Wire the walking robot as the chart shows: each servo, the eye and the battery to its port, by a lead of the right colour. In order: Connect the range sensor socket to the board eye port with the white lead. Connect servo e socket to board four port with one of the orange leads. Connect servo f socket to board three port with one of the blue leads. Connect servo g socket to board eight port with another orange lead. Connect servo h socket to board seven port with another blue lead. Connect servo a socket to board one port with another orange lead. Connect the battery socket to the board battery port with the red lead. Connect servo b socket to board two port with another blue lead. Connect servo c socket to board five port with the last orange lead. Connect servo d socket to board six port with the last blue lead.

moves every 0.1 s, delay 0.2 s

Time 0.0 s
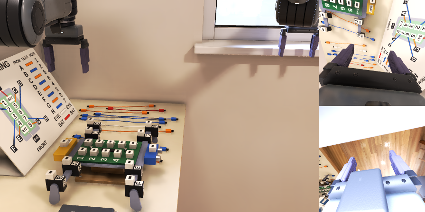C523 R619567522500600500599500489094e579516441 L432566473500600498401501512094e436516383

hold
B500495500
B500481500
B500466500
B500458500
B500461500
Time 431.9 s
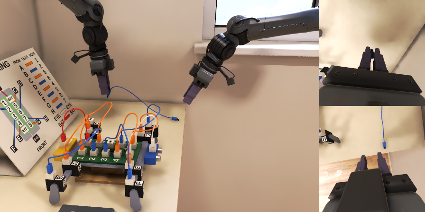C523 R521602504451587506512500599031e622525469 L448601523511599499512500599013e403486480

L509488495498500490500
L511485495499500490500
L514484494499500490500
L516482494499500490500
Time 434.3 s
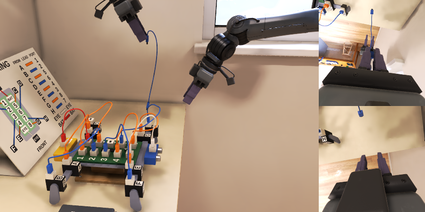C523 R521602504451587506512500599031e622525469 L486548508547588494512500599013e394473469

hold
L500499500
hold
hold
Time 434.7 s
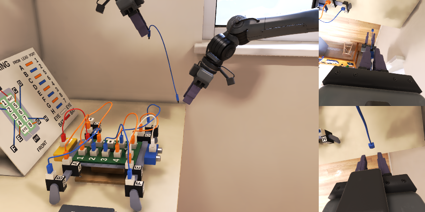C523 R521602504451587506512500599031e622525469 L487545507547588494512500599013e394472469

hold
hold
hold
hold
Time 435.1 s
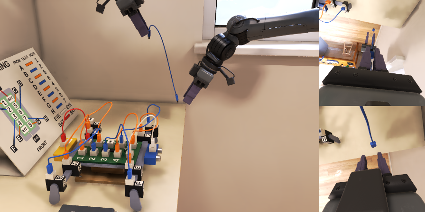C523 R521602504451587506512500599031e622525469 L487545507547588494512500599013e394472469

hold
hold
hold
hold
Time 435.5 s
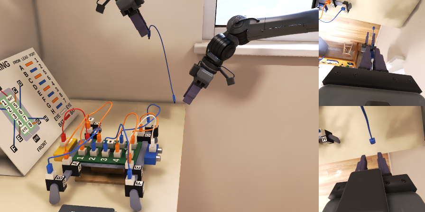C523 R521602504451587506512500599031e622525469 L487545507547588494512500599013e394472469

hold
hold
hold
hold
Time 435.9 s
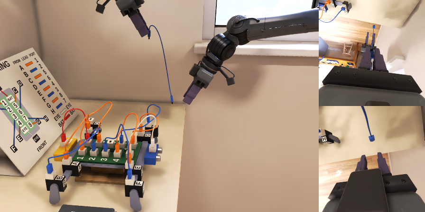C523 R521602504451587506512500599031e622525469 L487545507547588494512500599013e394472469

hold
hold
hold
hold
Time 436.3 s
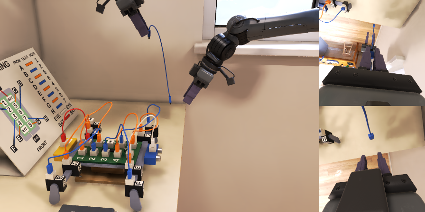C523 R521602504451587506512500599031e622525469 L487545507547588494512500599013e394472469

hold
hold
hold
hold
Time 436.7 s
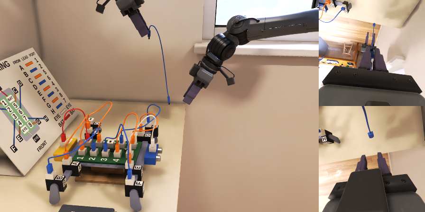C523 R521602504451587506512500599031e622525469 L487545507547588494512500599013e394472469

hold
hold
hold
hold
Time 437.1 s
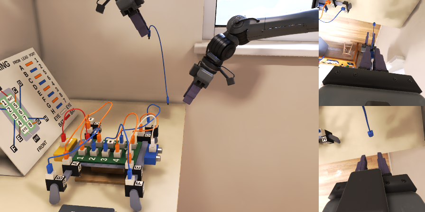C523 R521602504451587506512500599031e622525469 L487545507547588494512500599013e394472469

hold
hold
hold
hold
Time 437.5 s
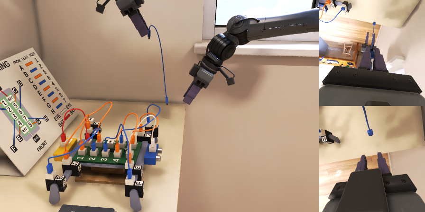C523 R521602504451587506512500599031e622525469 L487545507547588494512500599013e394472469

hold
hold
hold
hold
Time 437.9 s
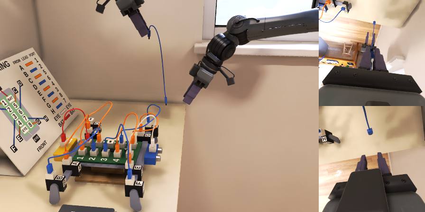C523 R521602504451587506512500599031e622525469 L487545507547588494512500599013e394472469

hold
hold
hold
hold
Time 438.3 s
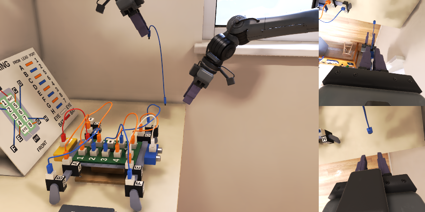C523 R521602504451587506512500599031e622525469 L487545507547588494512500599013e394472469

hold
hold
hold
hold
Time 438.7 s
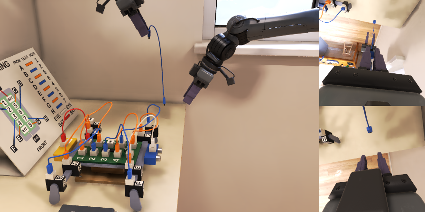C523 R521602504451587506512500599031e622525469 L487545507547588494512500599013e394472469

hold
hold
hold
hold
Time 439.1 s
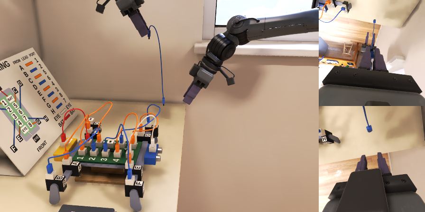C523 R521602504451587506512500599031e622525469 L487545507547588494512500599013e394472469

hold
hold
hold
hold
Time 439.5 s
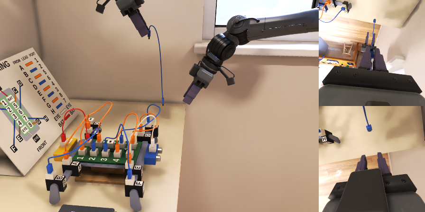C523 R521602504451587506512500599031e622525469 L487545507547588494512500599013e394472469

hold
hold
hold
hold
